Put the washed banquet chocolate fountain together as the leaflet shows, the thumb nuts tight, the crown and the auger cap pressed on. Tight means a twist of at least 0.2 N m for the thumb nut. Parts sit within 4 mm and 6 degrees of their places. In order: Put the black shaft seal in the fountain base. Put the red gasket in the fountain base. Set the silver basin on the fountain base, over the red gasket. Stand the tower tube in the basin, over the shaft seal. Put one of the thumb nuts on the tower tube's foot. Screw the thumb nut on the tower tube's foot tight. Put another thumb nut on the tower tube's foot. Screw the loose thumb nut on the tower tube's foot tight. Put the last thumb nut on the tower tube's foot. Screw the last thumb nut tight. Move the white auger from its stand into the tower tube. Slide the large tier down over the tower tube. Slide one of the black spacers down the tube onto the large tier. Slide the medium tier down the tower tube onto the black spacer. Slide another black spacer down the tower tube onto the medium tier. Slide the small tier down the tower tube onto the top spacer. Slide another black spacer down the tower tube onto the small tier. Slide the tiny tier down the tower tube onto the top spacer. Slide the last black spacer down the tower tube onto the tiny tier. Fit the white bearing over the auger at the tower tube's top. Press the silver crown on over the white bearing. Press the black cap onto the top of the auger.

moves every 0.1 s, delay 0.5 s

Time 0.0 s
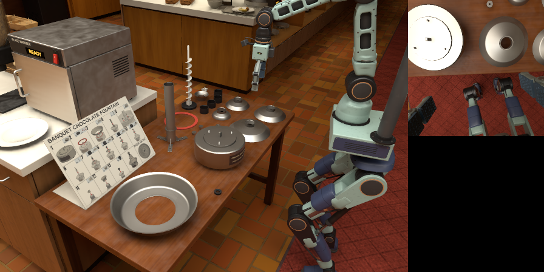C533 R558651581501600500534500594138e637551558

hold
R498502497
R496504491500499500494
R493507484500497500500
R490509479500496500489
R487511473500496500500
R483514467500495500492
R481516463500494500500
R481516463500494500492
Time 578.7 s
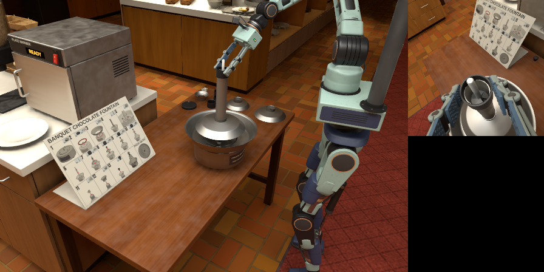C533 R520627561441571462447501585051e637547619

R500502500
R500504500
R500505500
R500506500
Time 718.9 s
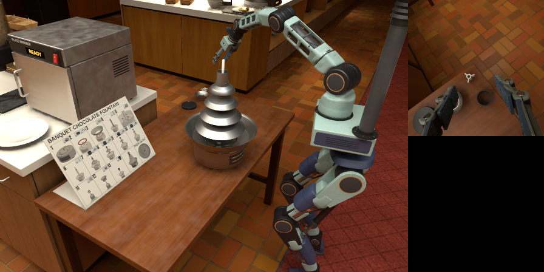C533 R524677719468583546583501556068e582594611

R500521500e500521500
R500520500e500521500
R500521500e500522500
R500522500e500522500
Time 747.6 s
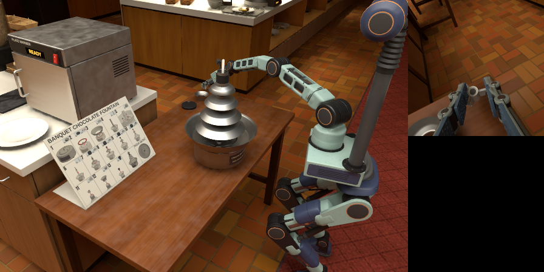C533 R504719732447563556573501568031e589647624

R504476483
R503474482
R504473481
R505473480
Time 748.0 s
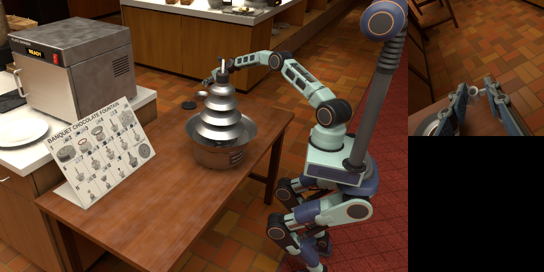C533 R505712728447563556573501568031e591636621

R505472479
R504471479
R504472479
R504472479
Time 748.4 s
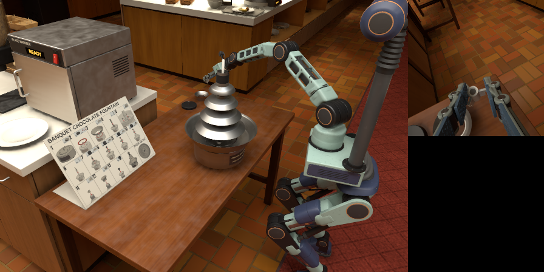C533 R507702720447563556573501568031e593623615

R505473479
R504474477
R503475476500501499500
R502476476500502499500
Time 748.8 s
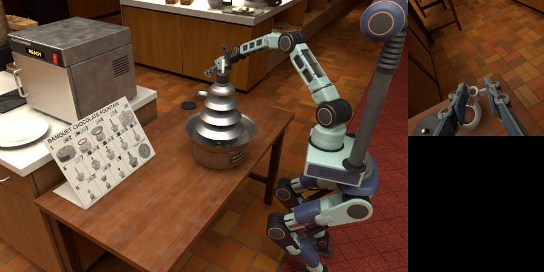C533 R509689711447563556573501568031e596610606

R502477475499502500500
R502477473499502500500
R501478472500503499500
R500479471500503499500
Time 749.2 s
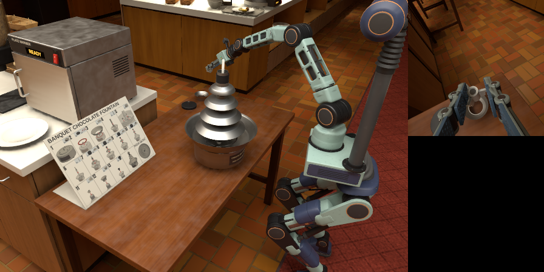C533 R511677701447563557574501568031e599600596

R501479471500503500500
R502479473500503500500
R501479472500503500500
R501479471500503499500
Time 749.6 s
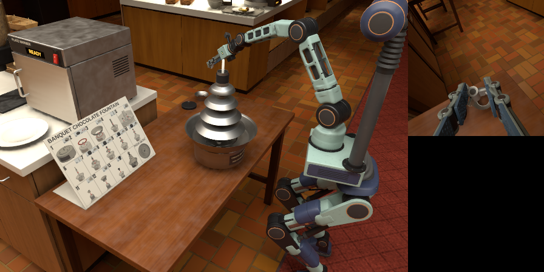C533 R512667690449564558576501566031e599593583

R501478471500504499500
R501478472499504500500
R501478472500503500500
R502480472500503499500
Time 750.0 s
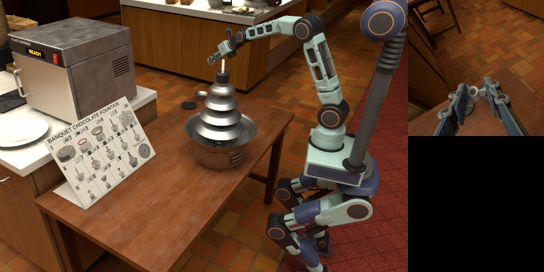C533 R512658677451563560578501562031e600588569

R501480471500503499500
R501479471500503500500
R501479471500503500500
R501479471500503500500
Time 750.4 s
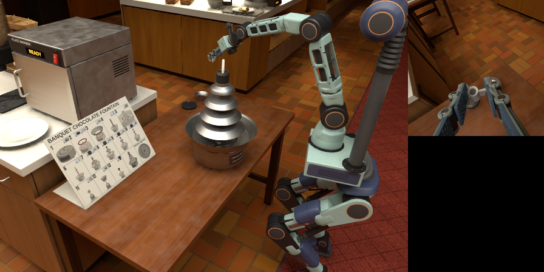C533 R513648665455564562582501558031e604584558

R501479472500503500500
R501479472500503500500
R501479472499504499500
R501479471499503499500
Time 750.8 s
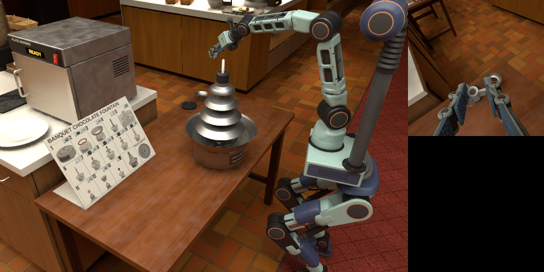C533 R513639652457563565584501554031e611582551

R501479471500503500500
R501479471500503500500
R500480470500503500500
R501480470500503499500
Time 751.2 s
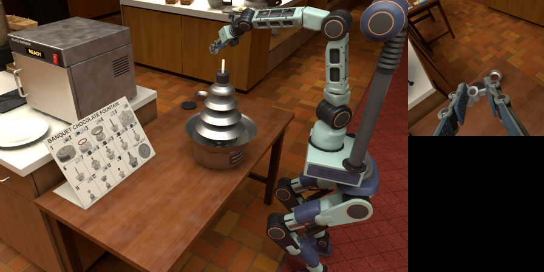C533 R514630640460563566586501550031e619580550

R501480471500503499500
R500482471500503500500
R501485472
R501486472500502500500
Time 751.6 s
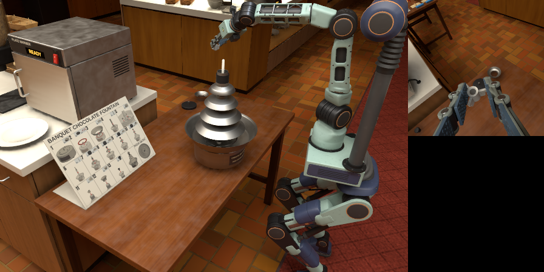C533 R514620627464564568589501546031e624579551

R502489472
R501491473500501499500
R502493474500501499500
R502496473
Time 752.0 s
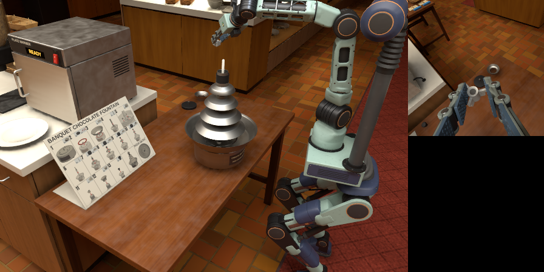C533 R515612614467564570591501542031e625579550

R503498473
R503499473
R502499474
R502499473
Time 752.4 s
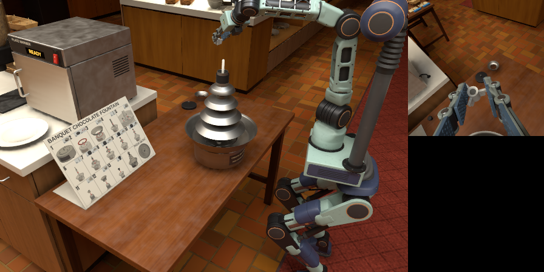C533 R516607602468564570591501541031e625579549

R503500473
R503499474
R502499473
R502499473
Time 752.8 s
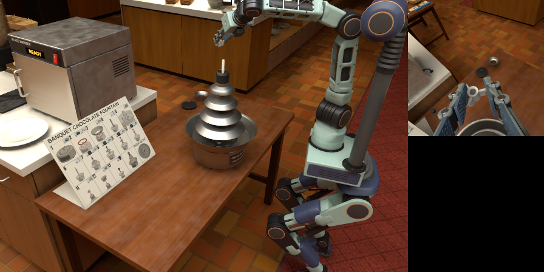C533 R517606590468564570591501540031e626579548

R502499474
R502500476
R502501479
R502502481
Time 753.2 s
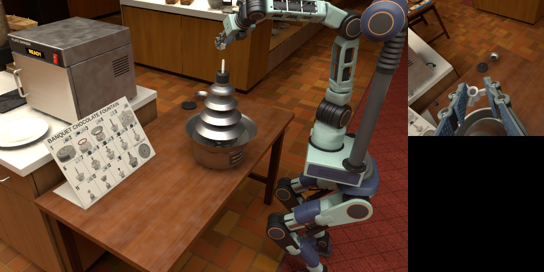C533 R518606579468564570591501540031e625579547

R502502484
R501503488
R500503491
R500503493
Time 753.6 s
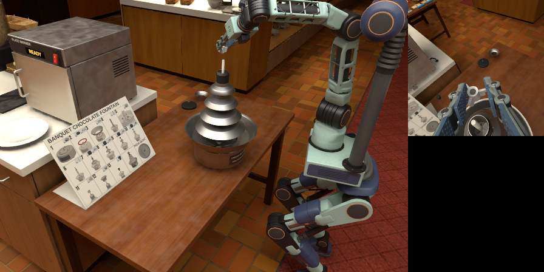C533 R519606568469564570592501540031e623580544

R501502496
R501502498
R500501499
hold
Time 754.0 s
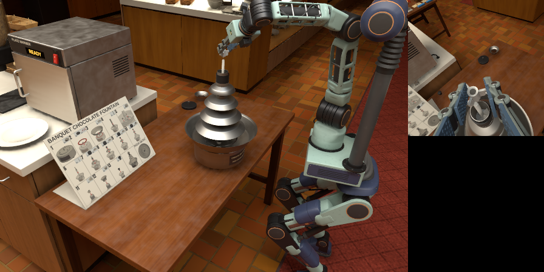C533 R519607561469564570592501540031e623580543

hold
hold
hold
hold
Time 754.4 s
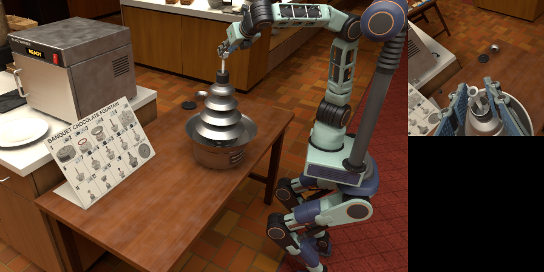C533 R519608560469564570592501540031e623580543

R500501500
R500502501
R500502501
R500502501
R499502501
R499503501
R500503500
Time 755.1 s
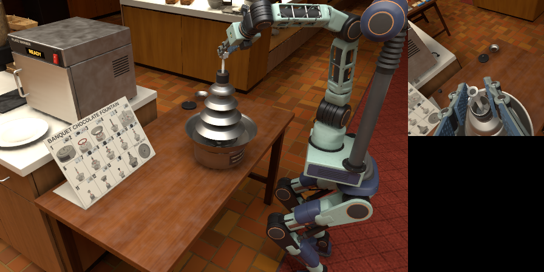C533 R519608559469564570592501540031e623580543

R500502500
R500502499
R500503500
R500503500
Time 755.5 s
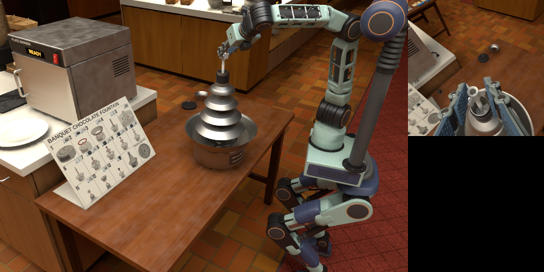C533 R519609560469564570592501540031e623580543

R500503500
R500503500
R500504500
R500505500
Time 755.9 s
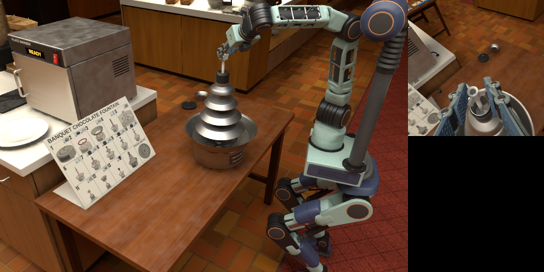C533 R519610560469564570592501540031e623580543

R500506500
R500505500
R500505500
R500505500
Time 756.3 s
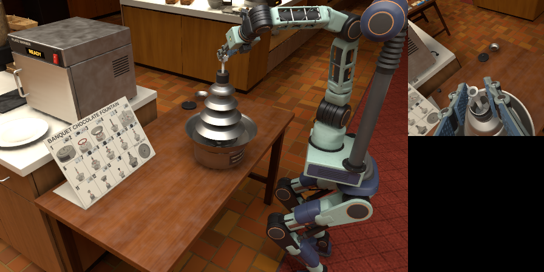C533 R519611560469564570592501540031e623580543

R500506500
R500505500
R500505500
R500505500
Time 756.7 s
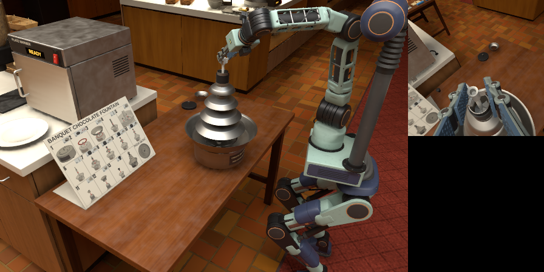C533 R519614560469564570592501540031e623580543

R500505500
R500505500
R500506500
R500506500
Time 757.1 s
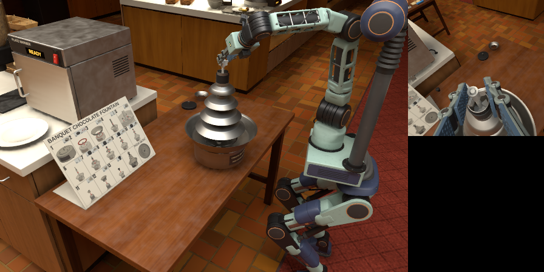C533 R519616560469564570592501540031e623580543

R500505500
R500504500
hold
hold
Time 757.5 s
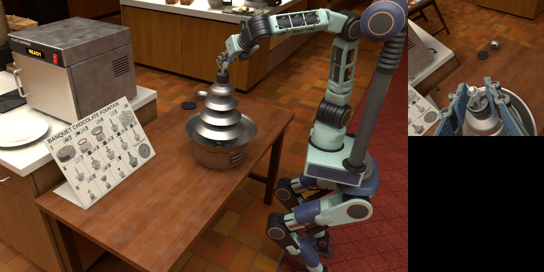C533 R519618560469564570592501540031e623580543

hold
hold
R500501500
R500502500
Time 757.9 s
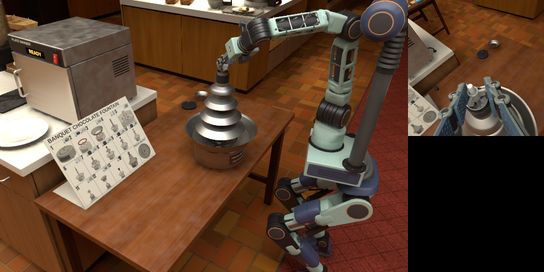C533 R519621560469564570592501540031e623580544

R500502500
R500502500
R500502500
R500502500
R500502500
R500502500
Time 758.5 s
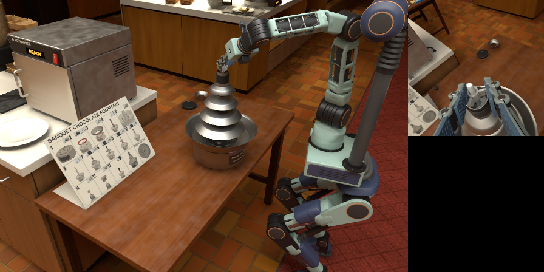C533 R519621560469564570592501540031e623580544

R500502500
R500502500
R500502500
R500502500
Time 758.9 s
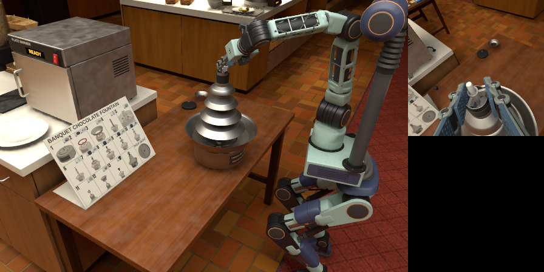C533 R519622560469564570592501540031e623580544

R500503500
R500503500
R500502500
R500502500
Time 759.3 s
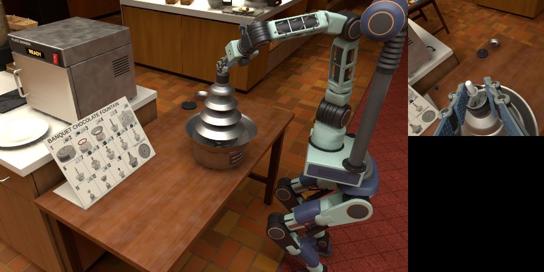C533 R519623560469564570592501540031e624580544

R500502500
R500503500
R500503500500500500500
R500500500
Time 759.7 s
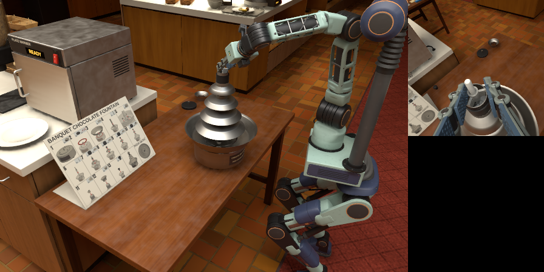C533 R519624560469564570592501540031e624580544

hold
hold
hold
hold
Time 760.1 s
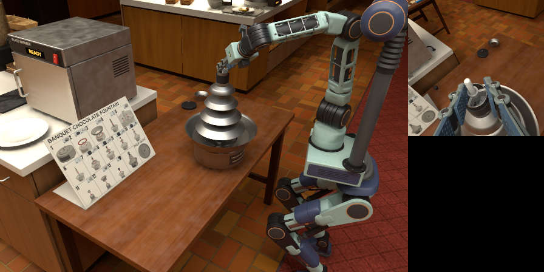C533 R519624560468563570592501540031e624579544

hold
R500500500500500500515
R500500500500500500509
hold
R499500499
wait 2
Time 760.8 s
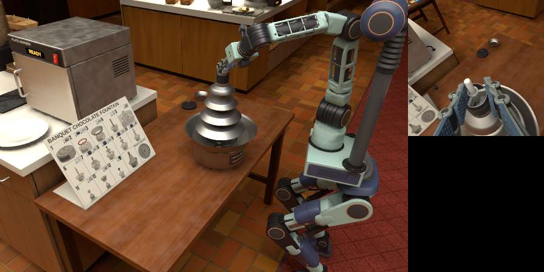C533 R519624560468564570592501540031e624580544

R499499500
R499497500
R500495500
R500494500
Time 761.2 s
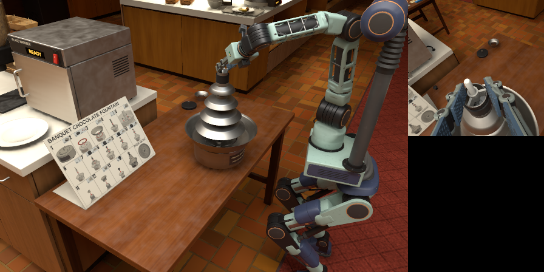C533 R519624560469564570592501540039e624580544

R500490500
R500486499500500500504
R501481498
R502479499
R501480503
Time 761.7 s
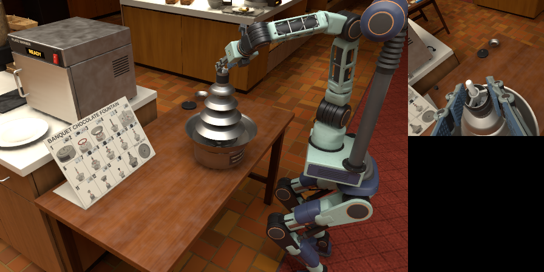C533 R519623560468564570592501540040e623580544

R500482509499500500536
R498486518498499499500
R497490526498498499500
R496496534498497499500
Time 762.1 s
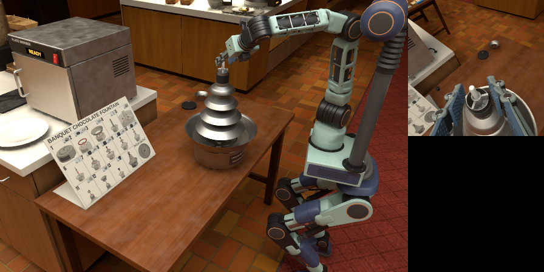C533 R519616559468564570591501540044e623580543

R496501540497497498500
R495502544497497498500
R495502545496497499500
R496502546496497499500
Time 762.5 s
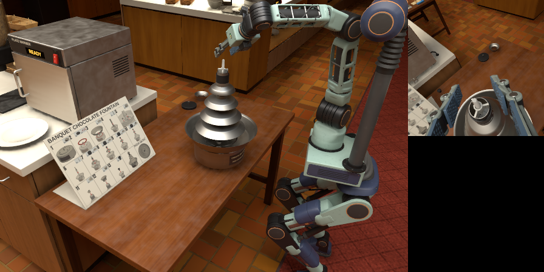C533 R519609565468566568591501541068e624579545

R496503546497497498500
R495507545497497498500
R494512542497497499522
R494516541497498499500
